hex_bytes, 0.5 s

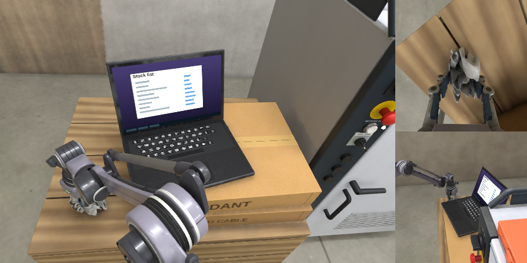R -259 699 368, -9 99 8, 49 -3 87, 48. Camera 1368, 6 72 69, 100 -9 0

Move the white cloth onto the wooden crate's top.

7FB7F983A8008008009E8
